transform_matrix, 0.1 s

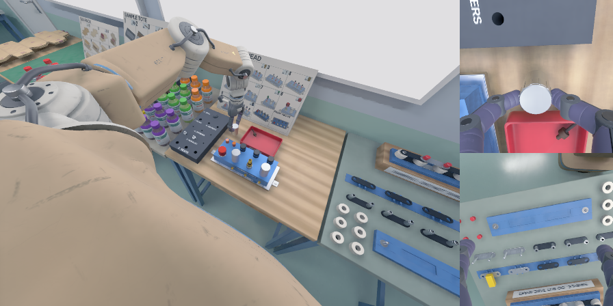R 452 -432 275, 0 0 -100, 0 100 0, 126, tips 0 -74 146, 0 74 147. L 476 411 17, -1 0 -100, 97 23 -1, 25, tips 0 21 144, 0 -21 145. Base. Head 44 55. Camera 70 51 579, 41 40 -82, 70 -72 0
right matrix: -1.000 0.000 -0.003 0.452 0.000 1.000 0.000 -0.432 0.003 0.000 -1.000 0.275; gripper: 0.126; thumb: 0.000 -0.074 0.146; index: 0.000 0.074 0.147
left matrix: -0.227 0.974 -0.006 0.476 0.974 0.227 0.000 0.411 0.001 -0.006 -1.000 0.017; gripper: 0.025; thumb: 0.000 0.021 0.144; index: 0.000 -0.021 0.145
base: 0.000 0.000 0.000
head: 0.769 0.961

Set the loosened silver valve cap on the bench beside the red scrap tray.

right matrix: -1.000 0.000 -0.002 0.452 0.000 1.000 0.000 -0.432 0.002 0.000 -1.000 0.275
left matrix: -0.227 0.974 -0.003 0.476 0.974 0.227 0.001 0.411 0.001 -0.002 -1.000 0.010; gripper: 0.011; thumb: 0.000 -0.012 0.127; index: 0.000 0.027 0.114
